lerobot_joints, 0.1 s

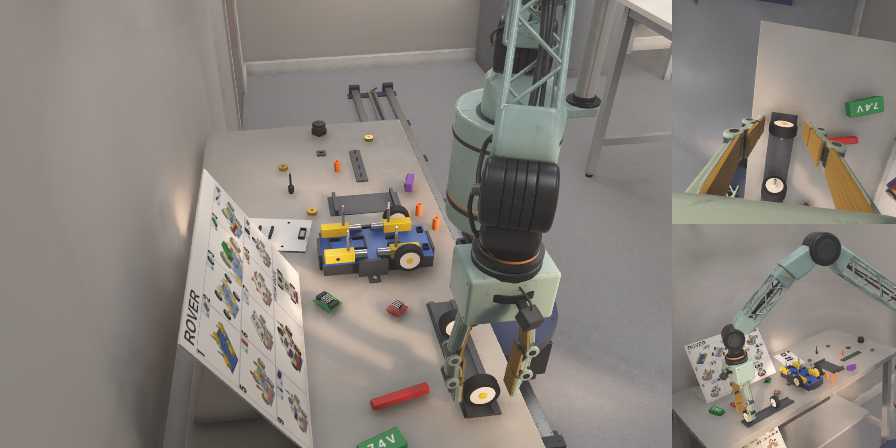R joints 21 48 85 0 48 -22, 857 -323 64, 0 0 -100, 2 -100 0, 76. Torso joints 104. Base. Camera 1445 -585 798, -81 6 -58, 9 100 -3
{"j1.pos": 21.3, "j2.pos": 47.6, "j3.pos": 84.7, "j4.pos": -0.1, "j5.pos": 47.9, "j6.pos": -22.4, "grip.pos": 43, "t1.pos": 103.5, "forward.pos": 0.0, "left.pos": 0.0, "turn_left.pos": 0.0}

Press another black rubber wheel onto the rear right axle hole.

{"j1.pos": 21.3, "j2.pos": 48.2, "j3.pos": 85.1, "j4.pos": -0.1, "j5.pos": 46.8, "j6.pos": -22.0, "grip.pos": 43, "t1.pos": 103.6, "forward.pos": 0.1, "left.pos": 0.0, "turn_left.pos": 0.0}
